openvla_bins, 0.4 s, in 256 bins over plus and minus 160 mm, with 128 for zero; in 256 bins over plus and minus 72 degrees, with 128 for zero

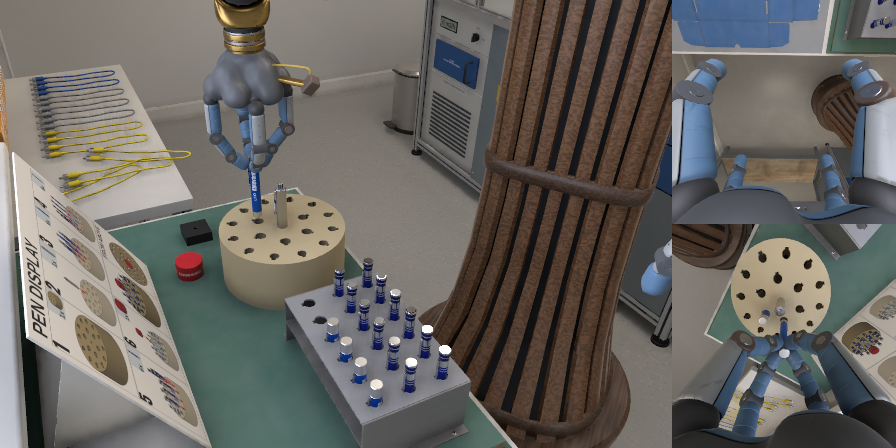R -134 -107 972, -1 83 56, -95 16 -26, 11, tips 0 -15 178, 15 -1 178, 0 16 177, -15 0 178. L 391 69 506, -1 83 56, -95 -19 26, 195, tips 0 110 179, 110 0 179, 0 -110 179, -110 0 179. Camera 1482, 1 -83 -56

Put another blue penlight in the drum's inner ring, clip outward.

130 131 130 128 128 128 0 128 128 128 128 128 128 128 128 128 128 128 128 128 128 128 128 128 128 255 128 128 128 128 128 128 128 128 128 128 128 128
